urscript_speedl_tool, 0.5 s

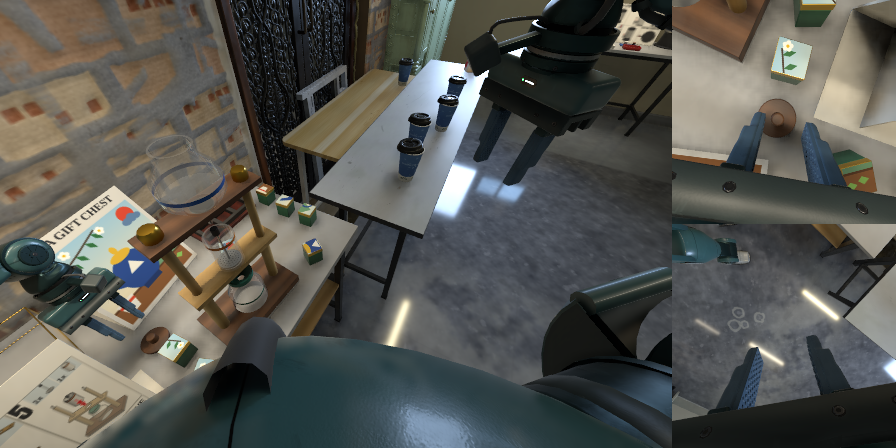R 221 207 297, 0 100 0, -37 0 93, 46. L -434 541 206, 35 93 -14, -35 -1 -93, 38. Base. Head -15 48. Camera 654, 0 74 67, 100 0 0

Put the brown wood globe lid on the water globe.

speedl(in_tool([0.000, 0.000, 0.000, 0.00, 0.00, 0.00]), a=5) # right
rq_move(149) # right
speedl(in_tool([-0.018, 0.000, 0.073, 0.01, 0.00, 0.01]), a=5) # left
rq_move(174) # left
set_base([0.000, 0.000, 0.000])
set_head([0.00, 0.00])
